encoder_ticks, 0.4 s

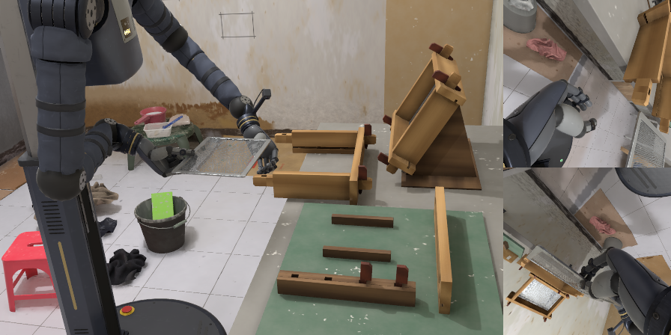R joints -11 9 -89 99 -75 -92 -92, 223 26 864, 98 -3 19, 19 -6 -98, 0, tips 16 40 124, 25 53 125, 8 53 125, -10 43 56, -22 42 51. L joints 14 54 -61 87 -46 25 -160, 394 163 780, -12 -98 -17, -70 -4 71, 24, tips 15 -28 124, 21 -67 125, 4 -67 125, -13 -67 122, -28 -69 109. Torso joints 773. Camera 472 -1287 1413, -7 91 -41, 100 4 -8
1925,2152,1041,3176,1200,1004,1002,0,16,40,124,25,53,125,8,53,125,-10,43,56,-22,42,51,2206,2662,1355,3037,1526,2331,223,24,15,-28,124,21,-67,125,4,-67,125,-13,-67,122,-28,-69,109,773

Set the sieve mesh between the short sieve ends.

1926,2154,1042,3159,1201,1014,1027,0,18,67,112,22,43,121,5,38,116,-10,43,55,-21,41,52,2206,2662,1355,3037,1526,2331,223,24,15,-27,124,21,-67,125,4,-66,125,-13,-67,122,-28,-69,109,773
